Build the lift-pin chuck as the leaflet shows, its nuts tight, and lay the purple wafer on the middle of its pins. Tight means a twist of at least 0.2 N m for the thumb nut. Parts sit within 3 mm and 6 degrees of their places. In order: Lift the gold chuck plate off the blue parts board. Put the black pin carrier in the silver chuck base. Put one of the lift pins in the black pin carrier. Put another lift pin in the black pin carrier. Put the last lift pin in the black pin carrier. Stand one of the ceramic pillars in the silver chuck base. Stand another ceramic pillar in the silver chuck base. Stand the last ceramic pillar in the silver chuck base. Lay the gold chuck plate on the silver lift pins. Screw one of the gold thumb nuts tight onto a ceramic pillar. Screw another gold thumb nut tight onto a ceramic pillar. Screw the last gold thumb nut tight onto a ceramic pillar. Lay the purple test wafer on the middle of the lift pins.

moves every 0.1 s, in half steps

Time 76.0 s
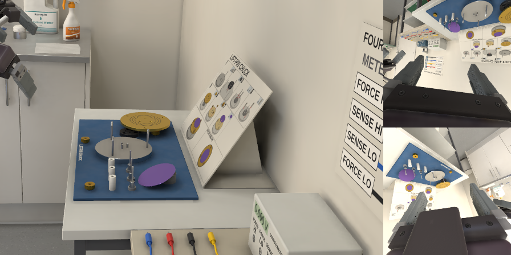C520 R409589532516573567407488536094e388479500 L394578610575550457552494585094e343481629

hold
R500498500 B503503496
B511512486
L499500503 B521523472
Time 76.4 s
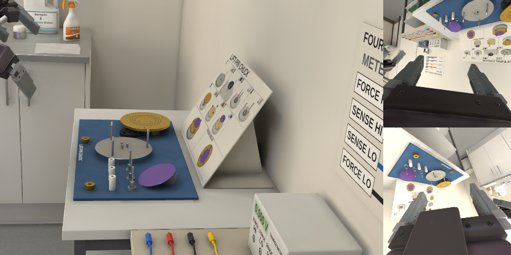C520 R409589532518572567408488538094e388479501 L396578611574550456555493584094e346481631

B530532460
R504500517 B537538452
B540542448
B540541449
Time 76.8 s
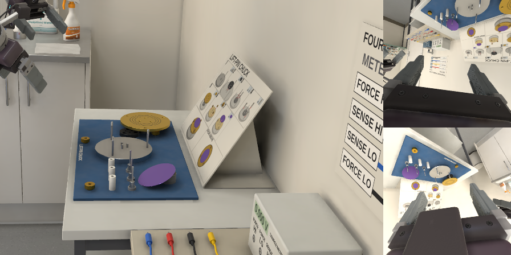C520 R414589544527573563415488551094e388479514 L412579624567550445566494575094e363482648

B536537454
B528529463
B518519475
B508509489
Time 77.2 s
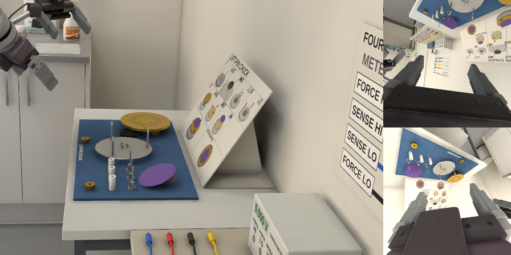C520 R419589550533573560420488559094e389479523 L424579630561550439573494568094e379481659

hold
L494496495
hold
hold
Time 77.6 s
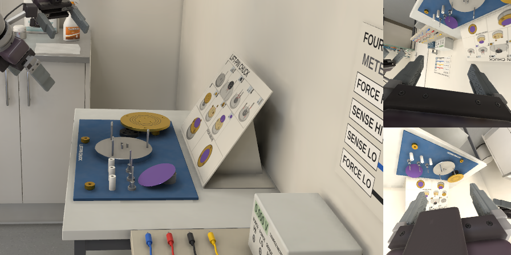C520 R417589549533573560420488559094e389479524 L423578629562550439573493568094e380481660

hold
hold
hold
hold
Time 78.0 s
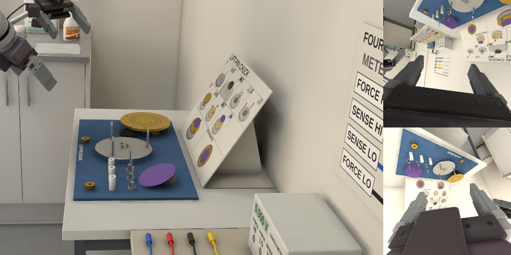C520 R418589550533573560420488559094e389479524 L424579629561550439573494568094e380481660

hold
R498508501e500510500 L498508501e500510500
R500524500e500524500 L501524502e500524500
R501538502e502540499 L500538500e500540500
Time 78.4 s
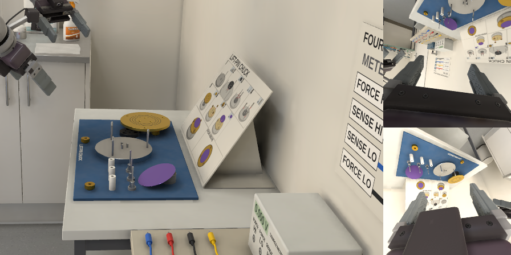C520 R418592549533573560420488559094e389482524 L424582629562550439573494568094e380484660

R498550501e504548495 L500550500e505550504
R498554501e505554494 L498554501e509554506
R500552500e503552498 L498552501e505552504
R498546501e500546500 L498546501e500546500
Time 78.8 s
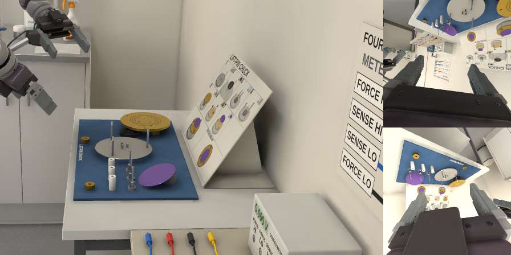C520 R418604549533573560420488559094e391493522 L424594629561550439573494568094e381495661

R498542501e498542501 L498542501e499544498
R497536499e496538505 L498536501e495538496
R498526501e491530508 L500526500e489528491
Re491516508
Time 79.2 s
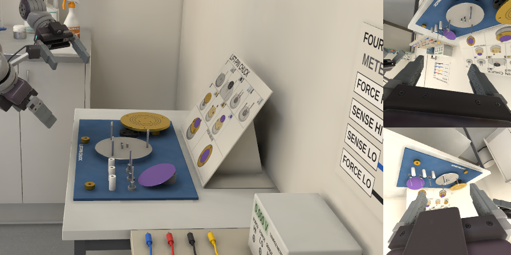C520 R418611550533573560420488559094e390501523 L424600629562550439573494568094e380503660

hold
hold
R500500500
hold
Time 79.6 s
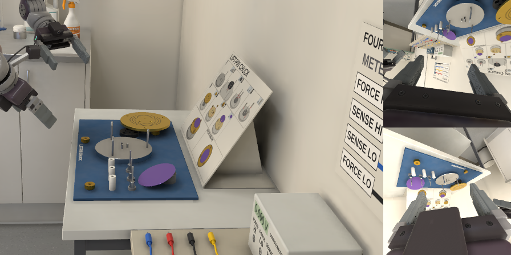C520 R418611549533573560420488559094e389501524 L424600629562550439573494568094e380503660

L498500501
L503502508502500496500
L513506523511500488500
L525514543521502478500e510516522
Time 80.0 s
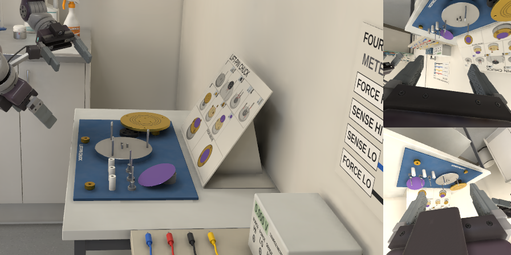C520 R418611549533573560420488559094e389501524 L426601632564549442572486567094e380504661

L534520567534502469500e513522533
L540528586545500464500e514530541
L540534604555500460500
L535538617564500458500
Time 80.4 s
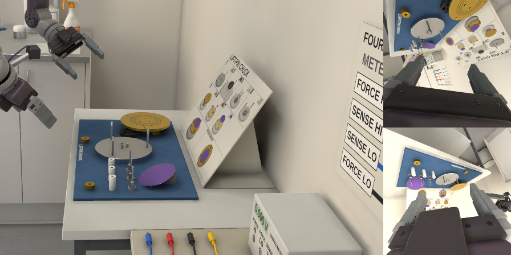C520 R418611549533573560420488559094e389501525 L434608651577548457564445554094e382511670

L525540624569500462500e496546551
Re507498493 L514542622572500470500e495544552
L503540614571498476500
L497536602564496483500
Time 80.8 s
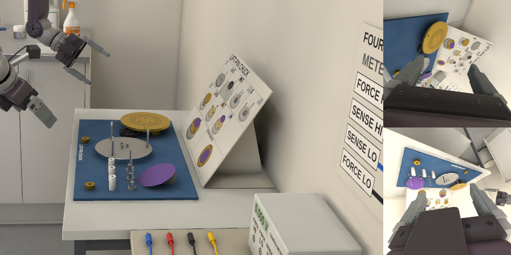C520 R418611550533573560420488559094e389501524 L436616676587546480549415517094e381520681

L491530582553496488500
L489522558539498493500
L492512535523498499500
L496504515510498500500
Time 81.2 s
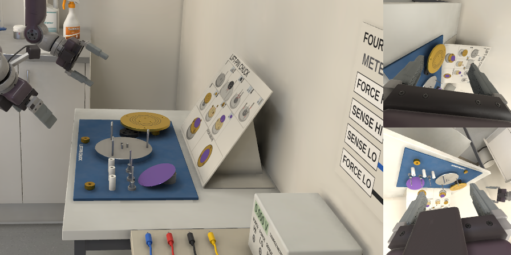C520 R418611550533573560420488559094e390501524 L434620687589545491545411496094e378526685

hold
hold
hold
R499500498499496498500
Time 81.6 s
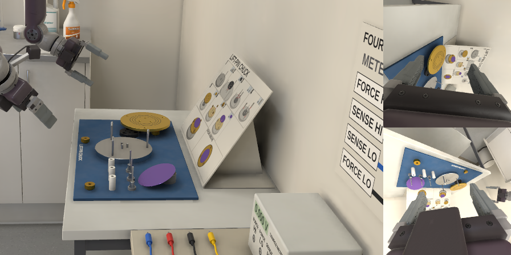C520 R418611550533573560420488558094e390501524 L434620687589545492545411496094e378526684

R502504499493484493500
R509514496481460484500
R520524494470432470500
R534530493460404457500
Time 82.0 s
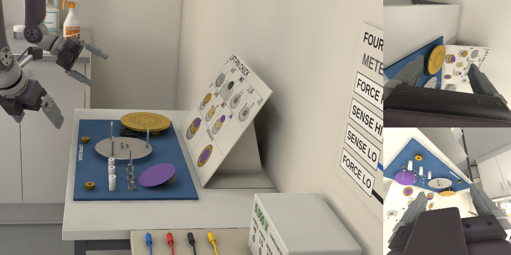C520 R421615549523578558404510525094e393503525 L434620687589546492545411496094e378526684

R551532494453382445500
R568532499450364438500
R583530511451350432500
R596522526451344429500
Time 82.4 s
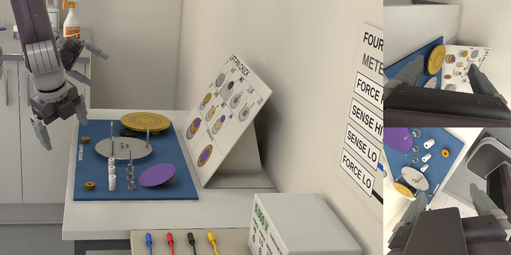C520 R436622550509590544447541426094e403507533 L435620687589546492545411496094e378526684

R604512542454344430500
R603502558459354434500
R594496569465370442500
R577490569470392450500
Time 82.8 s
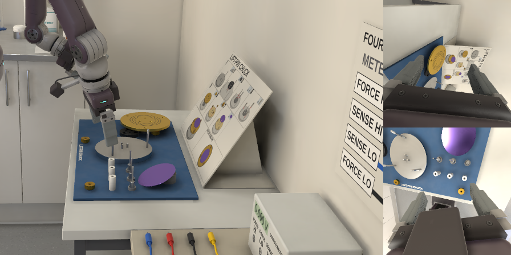C520 R457623563514595528553516417094e409512546 L435621687589546492545411496094e378526684

R555488559478420462500
R533488541487450475500
R514492517496478488500
R504496502499494496500
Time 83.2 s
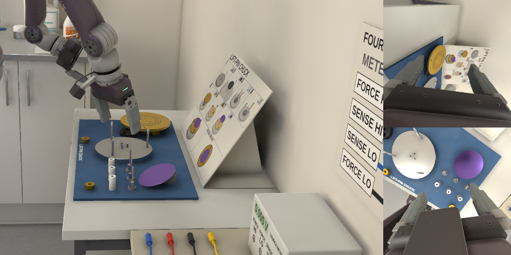C520 R463622570520595525578500438094e409513552 L434621688589546492545411496094e378526684

hold
hold
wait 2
R496498498
R495496496
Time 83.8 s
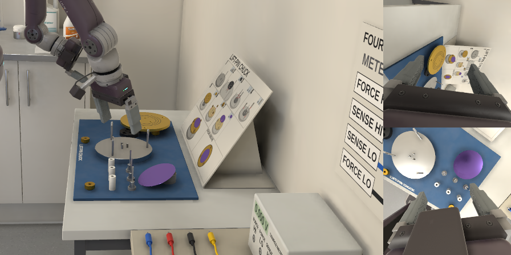C520 R463622570520595525578500438094e409513552 L435621687589546492545411496094e378526684

hold
hold
hold
L507514483501496497460
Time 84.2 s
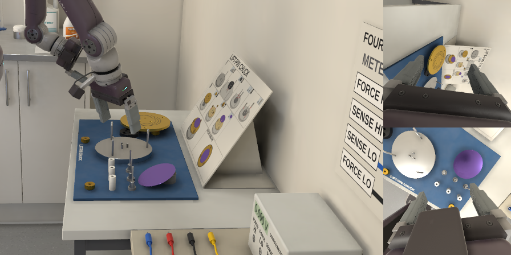C520 R463622569520595525578500438094e408513551 L435621687589545492545411496094e378526684

L519530465499494496460
L529546446501490494460
L533556436502488492467
L534562430502486492500
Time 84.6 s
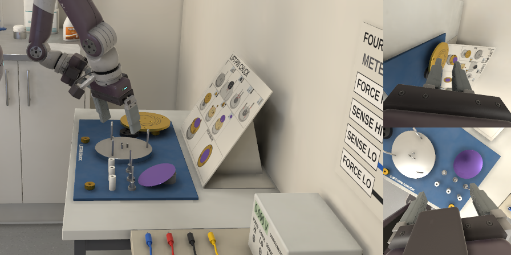C520 R463622569520595525578500438094e408513551 L442632676591541499541409499025e388537680

L536562429500486493500
L534562430500486493500
L533560431502486492500
L526550443503490493500
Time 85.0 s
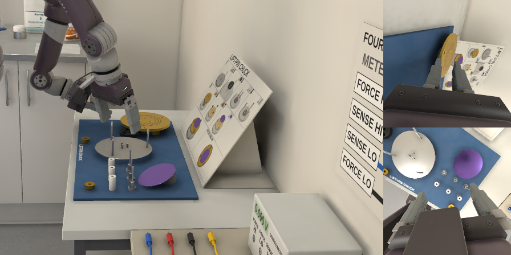C520 R463622569520595525578500438094e408513551 L450645661593535507535406503025e403554663

L518536459502492496500
L507518478
L500504490
hold
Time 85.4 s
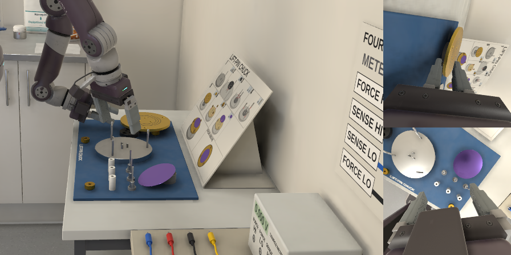C520 R463622569520595525578500438094e408513551 L452648657593534510534406504025e406560653

hold
hold
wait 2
L496498501
hold
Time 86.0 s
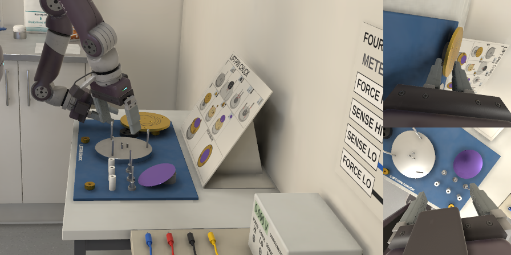C520 R463622569520595525578500438094e408513551 L452648657593534510534406504025e406560653

hold
hold
L512500496
L524504496
L530506498
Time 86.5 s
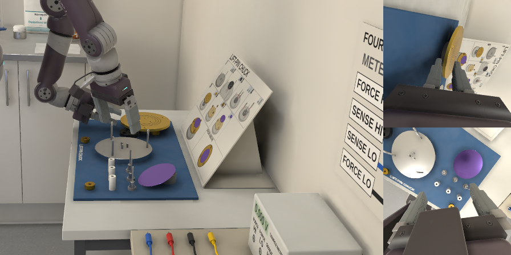C520 R463622569520595525578500438094e408513551 L456649657593534510534406504025e407561652

L528508502
L526510502
L526508502
L513504501500500500500
